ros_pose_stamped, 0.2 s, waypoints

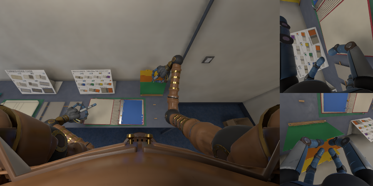R 682 -149 271, 8 46 -88, 71 59 38, 28, tips 0 -24 178, 23 0 178, 0 23 178, -23 0 178. L 407 508 166, 65 -30 -70, -74 -44 -51, 24, tips 0 22 162, 143 0 160, 0 -22 163, -146 0 158. Base. Head 0 60. Camera 102 1 1011, 49 0 -87, 0 -100 0
right_pose: {position: {x: 0.6824, y: -0.1487, z: 0.2707}, orientation: {x: -0.385, y: -0.890, z: -0.236, w: 0.055}}
right_gripper: {position: 0.0277}
right_thumb: {thumb_x: 0.0000, thumb_y: -0.0240, thumb_z: 0.1780}
right_index: {index_x: 0.0232, index_y: 0.0000, index_z: 0.1778}
right_middle: {middle_x: -0.0001, middle_y: 0.0233, middle_z: 0.1779}
right_ring: {ring_x: -0.0230, ring_y: -0.0002, ring_z: 0.1779}
left_pose: {position: {x: 0.4066, y: 0.5076, z: 0.1661}, orientation: {x: -0.757, y: 0.526, z: -0.382, w: 0.070}}
left_gripper: {position: 0.0237}
left_thumb: {thumb_x: 0.0000, thumb_y: 0.0217, thumb_z: 0.1625}
left_index: {index_x: 0.1433, index_y: 0.0001, index_z: 0.1600}
left_middle: {middle_x: -0.0001, middle_y: -0.0216, middle_z: 0.1630}
left_ring: {ring_x: -0.1459, ring_y: 0.0002, ring_z: 0.1575}
base: {forward: 0.0000, left: 0.0000, turn_left: 0.000}
head: {pan: -0.001, tilt: 1.051}

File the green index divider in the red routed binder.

right_pose: {position: {x: 0.6867, y: -0.1502, z: 0.2518}, orientation: {x: -0.368, y: -0.900, z: -0.226, w: 0.047}}
right_gripper: {position: 0.0307}
right_thumb: {thumb_x: 0.0000, thumb_y: -0.0253, thumb_z: 0.1783}
right_index: {index_x: 0.0249, index_y: 0.0000, index_z: 0.1787}
right_middle: {middle_x: -0.0001, middle_y: 0.0253, middle_z: 0.1788}
right_ring: {ring_x: -0.0249, ring_y: -0.0002, ring_z: 0.1787}
left_pose: {position: {x: 0.4063, y: 0.5074, z: 0.1662}, orientation: {x: -0.757, y: 0.526, z: -0.382, w: 0.070}}
left_gripper: {position: 0.0240}
left_index: {index_x: 0.1466, index_y: 0.0001, index_z: 0.1568}
left_middle: {middle_x: -0.0001, middle_y: -0.0211, middle_z: 0.1623}
left_ring: {ring_x: -0.1458, ring_y: 0.0002, ring_z: 0.1576}
base: {forward: 0.0000, left: -0.0001, turn_left: 0.000}
